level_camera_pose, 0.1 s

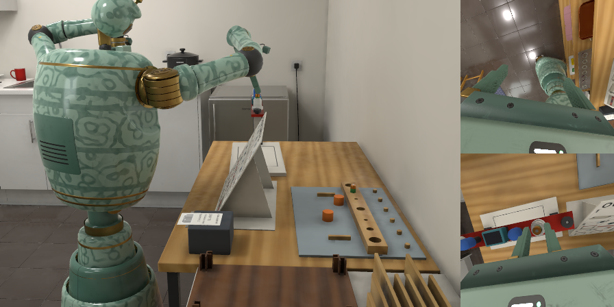R 100 288 1829, 34 94 -1, -4 0 -100, 27. L -452 241 1941, 0 100 0, 83 0 -56, 110. Base. Camera 609, 0 28 96, 100 2 0
R525572707534594499496500400027 L387560735500600500583500444110 B500500500

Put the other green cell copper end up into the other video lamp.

R531569702534594499497500400031
